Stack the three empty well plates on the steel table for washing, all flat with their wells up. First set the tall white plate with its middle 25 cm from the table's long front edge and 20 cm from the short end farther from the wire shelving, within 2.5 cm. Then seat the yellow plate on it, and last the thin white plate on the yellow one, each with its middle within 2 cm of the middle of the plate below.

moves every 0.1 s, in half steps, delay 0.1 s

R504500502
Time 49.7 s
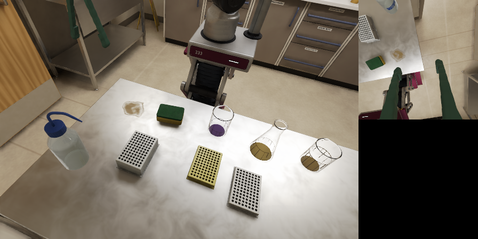C549 R438573391500600500407500536096e499471450

R506504494
R516512479
R529520460
R538528443
R545536431
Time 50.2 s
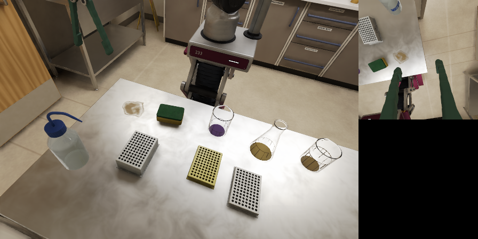C549 R443576385500600500407500536096e499472447

R552540424
R554542418
R554542418
R554540420
R554540420
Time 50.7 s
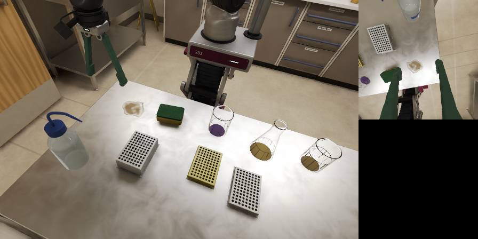C549 R455587364500600501407500536096e500479432

R554542420
R554544420
R552544420
R554544420
R552542426
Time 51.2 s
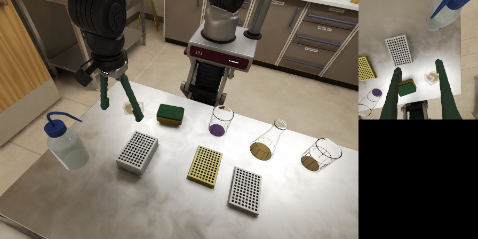C549 R469599341500600501407500536096e503490414

R545540437
R533534454
R520526471
R511518487
R506514496
